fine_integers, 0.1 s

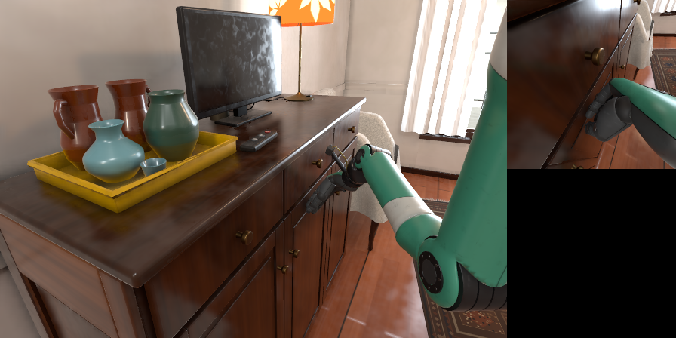R 456 -382 826, 53 34 -77, 23 -94 -26, 9, tips 21 43 153, 30 73 155, 6 73 154. Camera 179 407 1312, 49 -78 -39, -86 -51 -4
45598,-38223,82607,-26817,-2057,-8440,884,2140,4342,15316,2989,7259,15451,554,7273,15428

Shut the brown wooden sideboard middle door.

46116,-38208,82671,-26797,-2075,-8490,902,2150,4309,15325,2991,7242,15446,602,7248,15440
